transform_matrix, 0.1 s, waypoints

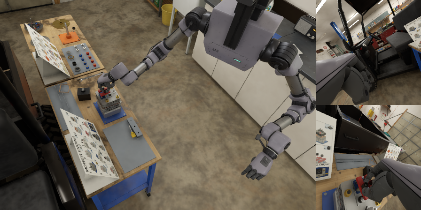R 428 -552 219, 0 0 -100, 28 -96 0, 3, tips 15 33 124, 21 58 125, 5 44 65, -12 42 57, -28 39 52. L 436 359 280, 32 -14 -94, -94 9 -34, 0, tips 21 -44 80, 20 -47 125, 5 -44 74, -11 -40 66, -27 -37 60. Base. Camera 1036 167 1256, -55 -30 -78, -57 81 9
right matrix: 0.960 0.280 0.001 0.428 0.280 -0.960 0.002 -0.552 0.001 -0.001 -1.000 0.219; gripper: 0.003; thumb: 0.015 0.033 0.124; index: 0.021 0.058 0.125; middle: 0.005 0.044 0.065; ring: -0.012 0.042 0.057; little: -0.028 0.039 0.052
left matrix: -0.135 -0.936 0.324 0.436 -0.986 0.094 -0.141 0.359 0.102 -0.338 -0.936 0.280; gripper: 0.000; thumb: 0.021 -0.044 0.080; index: 0.020 -0.047 0.125; middle: 0.005 -0.044 0.074; ring: -0.011 -0.040 0.066; little: -0.027 -0.037 0.060
base: 0.000 0.000 0.000

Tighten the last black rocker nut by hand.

right matrix: 0.999 0.052 -0.008 0.428 0.052 -0.999 0.000 -0.550 -0.008 0.000 -1.000 0.219; gripper: 0.000; thumb: 0.017 0.037 0.123; index: 0.021 0.053 0.124; middle: 0.005 0.044 0.066; ring: -0.012 0.042 0.058; little: -0.028 0.039 0.053
left matrix: -0.133 -0.936 0.325 0.436 -0.986 0.091 -0.142 0.359 0.103 -0.339 -0.935 0.280; thumb: 0.021 -0.045 0.081; index: 0.021 -0.047 0.125
